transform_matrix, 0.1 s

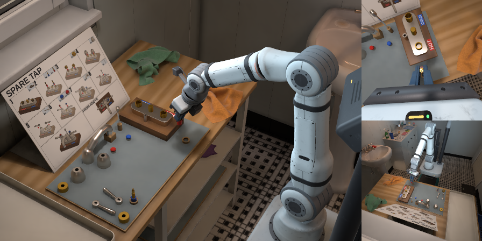R 529 -80 109, 39 -9 -92, -23 -97 0, 8. Base. Camera -123 968 1215, 39 -63 -67, -84 -54 1
matrix: 0.890 -0.235 0.391 0.529 -0.215 -0.972 -0.095 -0.080 0.402 0.000 -0.916 0.109; gripper: 0.008
base: 0.000 0.000 0.000

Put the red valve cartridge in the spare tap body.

matrix: 0.914 -0.062 0.401 0.541 -0.057 -0.998 -0.025 -0.083 0.402 0.000 -0.916 0.118; gripper: 0.000
